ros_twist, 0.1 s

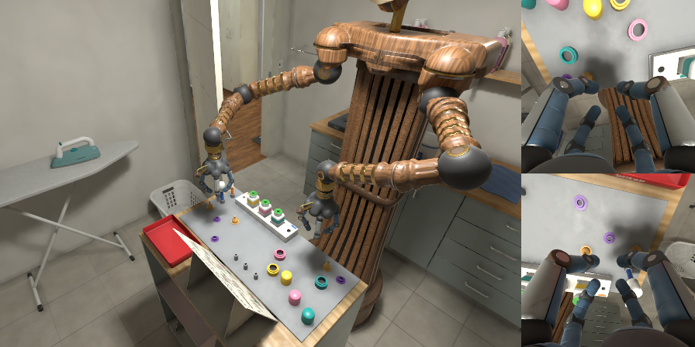R 631 -386 193, 0 1 -100, -57 -82 -1, 47, tips 0 -33 179, 34 0 179, 0 33 178, -33 0 179. L 478 93 194, 0 0 -100, 55 -83 0, 47, tips 0 34 179, 34 0 179, -1 -33 179, -34 0 179. Base. Camera 1236 554 1058, -56 -60 -57, -74 67 2

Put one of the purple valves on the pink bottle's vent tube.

right_twist: {linear: {x: 0.000, y: 0.000, z: 0.000}, angular: {x: 0.00, y: 0.00, z: 0.00}}
right_gripper: {position: 0.047}
right_thumb: {thumb_x: 0.000, thumb_y: 0.000, thumb_z: 0.000}
right_index: {index_x: 0.000, index_y: 0.000, index_z: 0.000}
right_middle: {middle_x: 0.000, middle_y: 0.013, middle_z: 0.005}
right_ring: {ring_x: 0.000, ring_y: 0.000, ring_z: 0.000}
left_twist: {linear: {x: 0.000, y: 0.000, z: 0.000}, angular: {x: 0.00, y: 0.00, z: 0.00}}
left_gripper: {position: 0.047}
left_thumb: {thumb_x: 0.000, thumb_y: 0.000, thumb_z: 0.000}
left_index: {index_x: 0.000, index_y: 0.000, index_z: 0.000}
left_middle: {middle_x: 0.000, middle_y: 0.000, middle_z: 0.000}
left_ring: {ring_x: 0.000, ring_y: 0.000, ring_z: 0.000}
cmd_vel: {linear: {x: 0.000, y: 0.000}, angular: {z: 0.00}}
